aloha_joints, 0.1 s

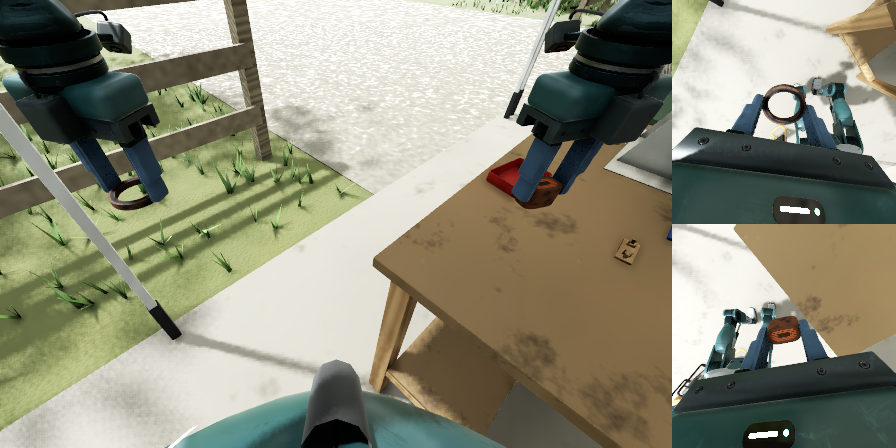R joints 116 56 -92 112 110 -103 42, 394 -241 1127, 0 0 -100, 26 -97 0, 41. L joints 115 56 -91 111 110 -103 42, 397 241 1125, 0 0 -100, -26 -97 0, 56. Torso joints 406. Base. Head 0 44. Camera 112 1 1337, 72 0 -70, 0 -100 0
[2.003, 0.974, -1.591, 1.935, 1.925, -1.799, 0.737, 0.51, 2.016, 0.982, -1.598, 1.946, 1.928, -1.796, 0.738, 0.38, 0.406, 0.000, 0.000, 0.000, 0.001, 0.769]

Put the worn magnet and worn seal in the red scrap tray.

[2.003, 0.974, -1.590, 1.937, 1.925, -1.799, 0.739, 0.43, 2.018, 0.982, -1.598, 1.947, 1.929, -1.797, 0.738, 0.27, 0.406, 0.016, 0.010, -0.025, 0.001, 0.769]
